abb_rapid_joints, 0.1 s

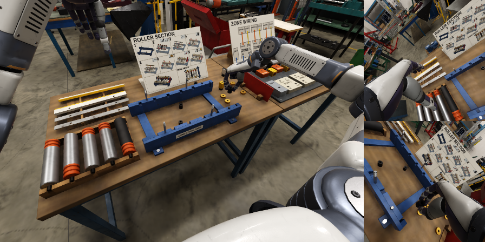R joints 85 80 -85 81 107 -57 -29, 557 -511 138, 0 0 -100, 90 43 0, 9, tips 14 32 124, 24 61 126, 6 53 124, -10 42 56, -22 42 51. L joints 95 -5 -46 66 38 -111 47, 623 -51 391, 0 0 -100, -100 0 0, 96, tips 15 12 123, 21 -106 124, 4 -106 125, -13 -107 122, -28 -104 102. Torso joints 687. Base. Camera 122 -36 549, 61 -31 -72, -45 -89 0
T_ROB_R: MoveAbsJ [84.9,80.0,-84.8,81.2,106.5,-56.6,-29.4], vmax, fine, tool0;
T_ROB_R: g_MoveTo 9.2;
T_ROB_R: Set_thumb [14.2,32.4,124.5];
T_ROB_R: Set_index [24.2,60.5,126.0];
T_ROB_R: Set_middle [6.2,52.6,124.1];
T_ROB_R: Set_ring [-9.9,42.1,56.2];
T_ROB_R: Set_little [-21.8,41.6,51.3];
T_ROB_L: MoveAbsJ [94.6,-5.2,-45.8,66.0,37.6,-110.7,47.4], vmax, fine, tool0;
T_ROB_L: g_MoveTo 96.0;
T_ROB_L: Set_thumb [15.0,12.0,123.1];
T_ROB_L: Set_index [21.1,-105.6,124.2];
T_ROB_L: Set_middle [4.0,-106.2,125.3];
T_ROB_L: Set_ring [-12.6,-106.9,121.5];
T_ROB_L: Set_little [-28.2,-104.4,102.2];
Set_torso [687.2];
Set_base [0.0,0.0,0.0];

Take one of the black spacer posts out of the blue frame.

T_ROB_R: MoveAbsJ [84.4,83.5,-84.5,80.8,102.4,-55.1,-22.2], vmax, fine, tool0;
T_ROB_R: g_MoveTo 0.0;
T_ROB_R: Set_thumb [16.3,42.9,121.6];
T_ROB_R: Set_index [22.2,52.5,123.1];
T_ROB_R: Set_middle [6.2,51.5,124.0];
T_ROB_R: Set_ring [-10.8,42.8,55.4];
T_ROB_R: Set_little [-21.5,41.6,51.3];
